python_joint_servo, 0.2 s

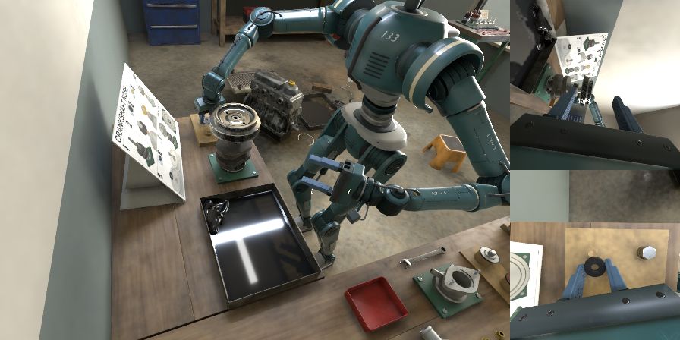R joints 82 26 -116 64 78 -70 -58, 567 -269 37, 8 -31 -95, -97 -24 0, 36. L joints -30 50 12 119 -36 29 -8, 415 266 222, 73 -68 0, -3 -2 100, 66. Torso joints 453. Base. Camera 766 667 699, -31 -64 -70, -93 34 11
right.servo_j([1.435, 0.457, -2.024, 1.124, 1.368, -1.214, -1.017])
right.gripper.move(0.036)
left.servo_j([-0.521, 0.875, 0.204, 2.069, -0.631, 0.498, -0.133])
left.gripper.move(0.066)
torso.move(0.453)
base.move(0.000, 0.000, 0.000)

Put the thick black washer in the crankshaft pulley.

right.servo_j([1.462, 0.481, -2.010, 1.172, 1.375, -1.232, -1.009])
right.gripper.move(0.027)
